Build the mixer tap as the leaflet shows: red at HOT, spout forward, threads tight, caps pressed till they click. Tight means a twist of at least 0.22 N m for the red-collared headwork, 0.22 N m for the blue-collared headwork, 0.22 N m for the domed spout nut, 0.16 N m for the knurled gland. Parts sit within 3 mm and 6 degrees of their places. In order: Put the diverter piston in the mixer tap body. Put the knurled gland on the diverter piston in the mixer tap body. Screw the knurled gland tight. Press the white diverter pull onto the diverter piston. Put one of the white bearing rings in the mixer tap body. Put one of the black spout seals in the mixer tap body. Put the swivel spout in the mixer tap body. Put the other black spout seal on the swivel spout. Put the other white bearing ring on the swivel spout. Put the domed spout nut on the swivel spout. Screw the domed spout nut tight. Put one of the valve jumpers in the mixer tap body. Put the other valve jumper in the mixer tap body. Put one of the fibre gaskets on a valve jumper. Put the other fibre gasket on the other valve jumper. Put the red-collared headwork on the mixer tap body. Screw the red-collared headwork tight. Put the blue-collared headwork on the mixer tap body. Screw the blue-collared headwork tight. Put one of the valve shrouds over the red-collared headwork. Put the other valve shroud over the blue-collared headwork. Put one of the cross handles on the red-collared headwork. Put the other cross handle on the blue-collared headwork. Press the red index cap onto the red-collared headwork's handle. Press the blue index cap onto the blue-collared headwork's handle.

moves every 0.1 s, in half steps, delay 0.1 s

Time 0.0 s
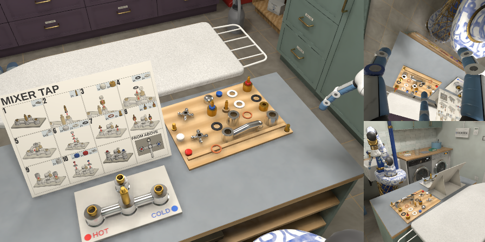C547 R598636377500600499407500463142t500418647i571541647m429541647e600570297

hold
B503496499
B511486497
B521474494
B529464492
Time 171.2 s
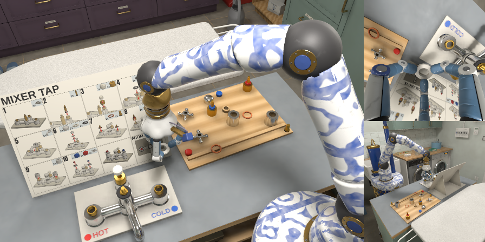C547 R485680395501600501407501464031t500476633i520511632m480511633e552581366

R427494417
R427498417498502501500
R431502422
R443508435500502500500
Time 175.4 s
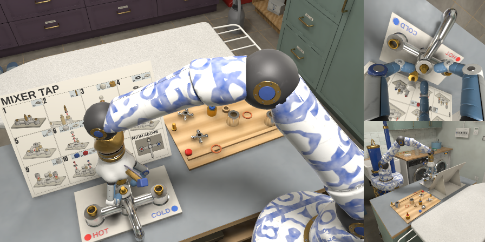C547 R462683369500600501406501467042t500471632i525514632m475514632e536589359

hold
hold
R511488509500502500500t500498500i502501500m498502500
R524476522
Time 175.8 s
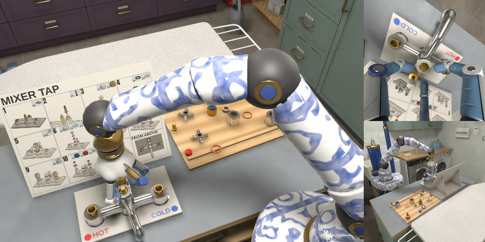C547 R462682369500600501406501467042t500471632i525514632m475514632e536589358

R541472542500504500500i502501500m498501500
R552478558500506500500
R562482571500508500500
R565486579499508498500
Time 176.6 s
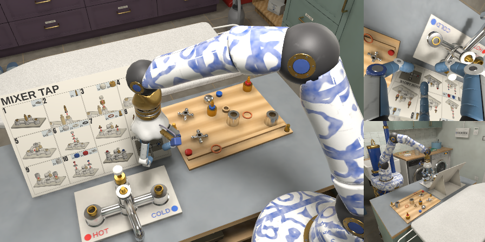C547 R483676394500600500403500475047t500469632i527516633m473516633e552581365

R558502589500508500500
R556506590500508500500
R553508590502508499500
R553510590502508499500
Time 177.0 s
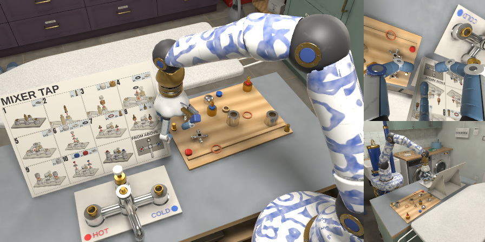C547 R496676412500600500402500481047t500469632i527516633m473516633e557581370

R552512591500508500500
R551514594500508500500
R547516595502508499500
R544520594502508499500
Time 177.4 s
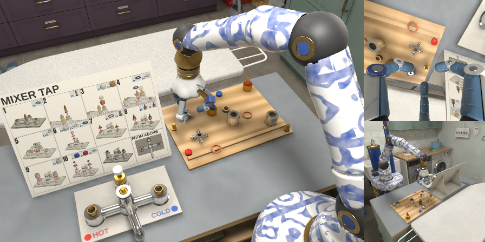C547 R507678431500600499401500486047t500469632i527516633m473516633e560585379

R544522594501508502500
R541524594501506502500
R538528593502506499500
R536532593502508499500
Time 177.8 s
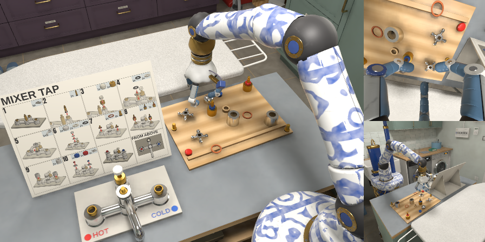C547 R516683451500600499400500492047t500469632i527516633m473516633e561593390

R530534585503508500500
R524534574503506500500
R515532551
R508528531503502500500
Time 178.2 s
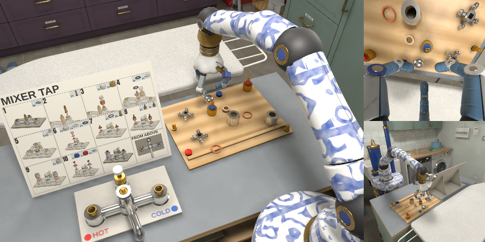C547 R523690469501600499400501497047t500469632i527516633m473516633e561607401

R503516515
hold
hold
hold
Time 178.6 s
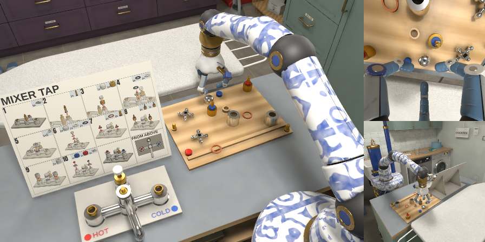C547 R524694473501600500400501497047t500469632i527516633m473516633e561612403

hold
hold
hold
R500514500
R500528500
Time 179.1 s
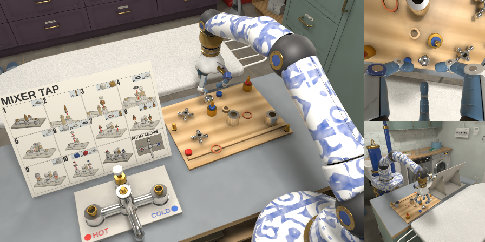C547 R524694473501600500400501497047t500469632i527516633m473516633e561612403

R500540500
R502546499
R500548500
R500542500
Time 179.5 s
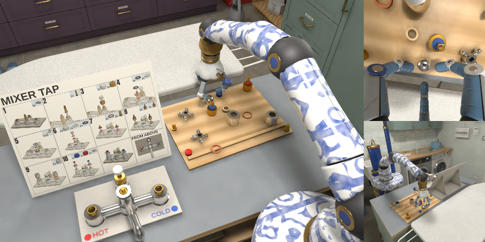C547 R524701473501600500400501497047t500469632i527516633m473516633e560615405

R500532500
R500522500
R500510500
hold
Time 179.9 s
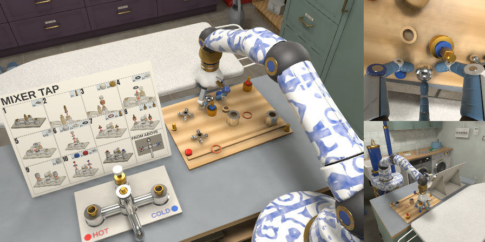C547 R524709473501600500400501497047t500469632i527516633m473516633e560618406

hold
Rt500501500i498499500m502499500
Rt500504500i496498500m504498500
hold
Rt500503500i496497500m504498500
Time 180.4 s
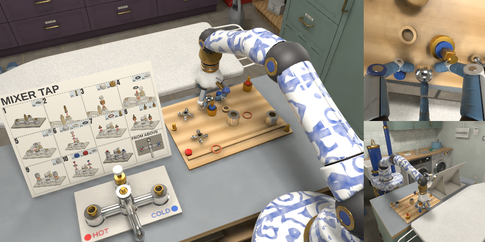C547 R524709473501600500400501497044t500470632i526515633m474515633e560618406

Rt500505500i496497500m504497500
Ri496497500m504497500
Rt500504500i496498500m504497500
Rt500499500i499500500m501500500
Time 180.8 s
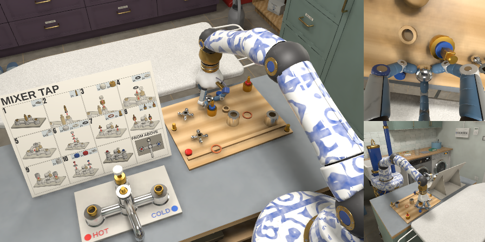C547 R524709473501600500400501497033t500475633i521512633m479512633e560618406

Rt500504497i492496495m507496495
Rt500509494i486492490m514492490
Rt500513492i482489486m518490486
Rt500509495i487493492m513493492
R500494500t500508496i488494493m511493494
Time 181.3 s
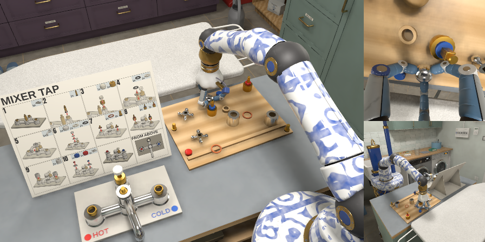C547 R524709473501600500400501497030t500476632i520511632m481511631e560618406

R500490500i487494493
R500484500
R500480500
R500476500
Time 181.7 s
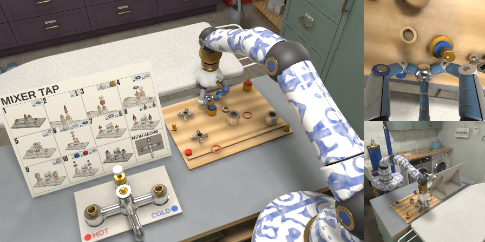C547 R524707473501600500400501497030t500476632i520511632m481511632e560617406

R502474499t500509495i487493492m512493492
R502476499t500510494i485492490m514492490
R500484500t500512493i483491489m516491489
R500488500i483490488m516490489
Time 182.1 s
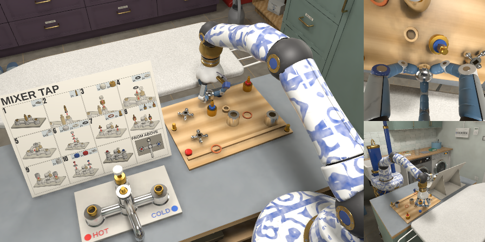C547 R524702473501600500400501497030t500476632i520511632m481511632e560615405

R500494500
Ri482491488
hold
hold
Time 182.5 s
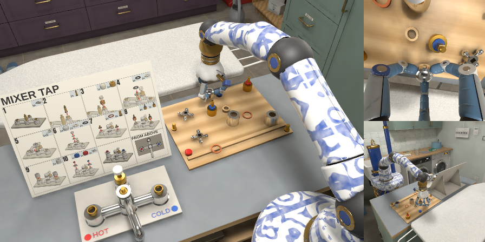C547 R524701473501600500400501497030t500476632i520510632m481511631e560614405

R500480493498496501500
R495462484498488501500
R489446461500474500500
R481442440500462500500
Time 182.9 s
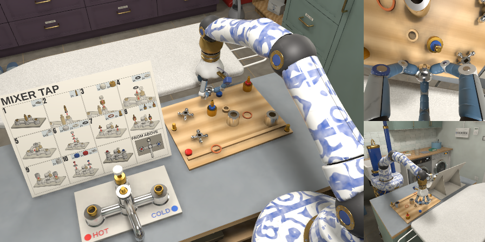C547 R523696471500600500400500491030t500476632i520510632m481511631e561612403

R474444420500452500500
R468450409499446498500
R464456403499442498500
R459464403497442500500
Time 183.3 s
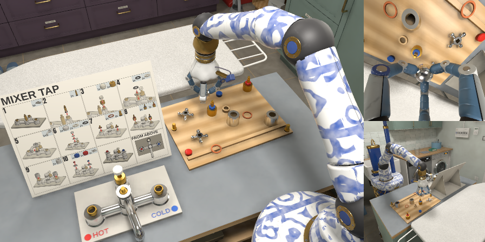C547 R518685454501600501410501457030t500476632i520510632m481511631e563597394

R457468403497440500500
R454472403499438498500
R453476401500438500500
R451478402498440501500
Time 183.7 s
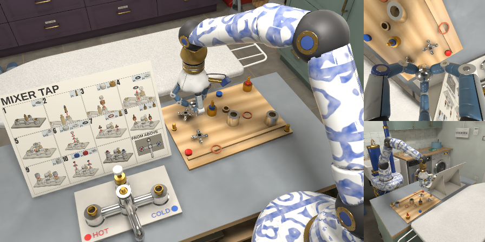C547 R508679434501600501436502423030t500476632i520510632m481511631e564587384

R449482403497440500500m515489489
R446484406497440500500
R443488405497438500500
R443490405498440501500
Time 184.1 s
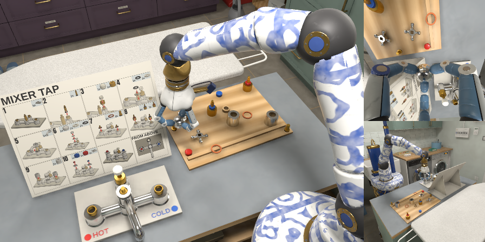C547 R497676414501600501475501403030t500476632i520510632m481511631e562582377

R441494409500440500500
R440494410500440500500
R437498410498438501500
R435500411498440501500
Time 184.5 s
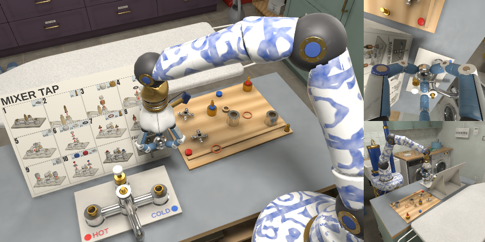C547 R485675395501600501519501402030t500476632i520510632m481511631e557582373

R435506414498440501500
R432510416500440500500
R439514426500446500500
R444518437498454501500
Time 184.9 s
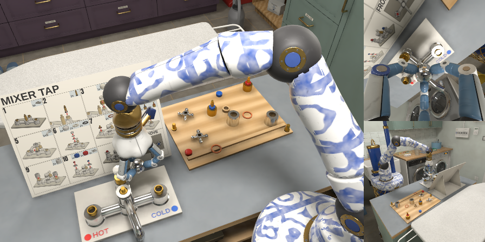C547 R470676377501600501559500420030t500476632i520510632m481511631e548587372

R461522457498466501500
R477522475500478503500
R489514488
Rm515488489
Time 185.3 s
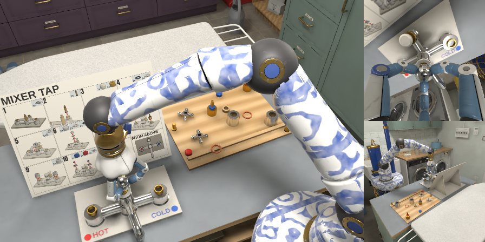C547 R463681369501600500576500435030t500476632i520510632m481511631e540593372

hold
hold
R500498500
hold
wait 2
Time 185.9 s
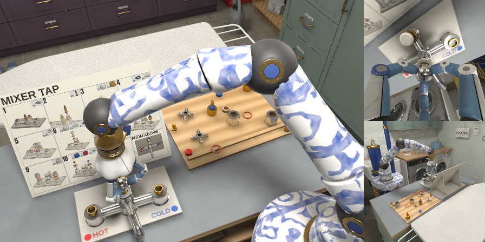C547 R463681369500600500576500435030t500476632i520510632m481511632e539593372

R501504502
R501508502
R503510500
R500506497
R500506497
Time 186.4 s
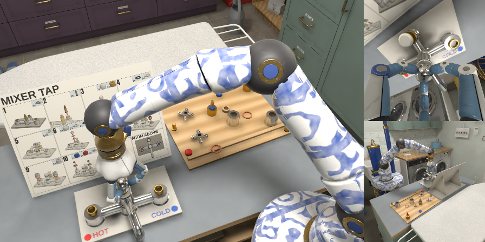C547 R463683369500600500576500435030t500476632i520510632m481511632e539593372

R500506500
hold
hold
hold
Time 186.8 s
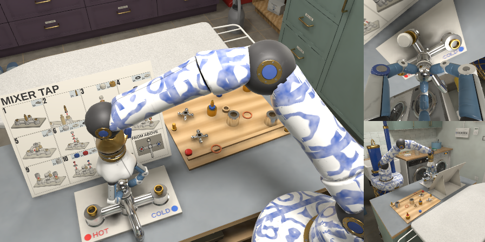C547 R463684369500600500576500434030t500476632i520510632m481511632e539594372

R500504500
R500508500
hold
R500500500
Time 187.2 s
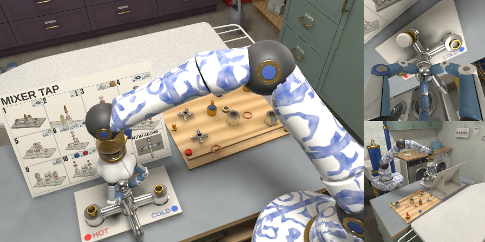C547 R463685369500600500576500434030t500476632i520511632m481511632e539594372

hold
hold
R500500500502514499500
R500500500502532499500
R500500500500554500500
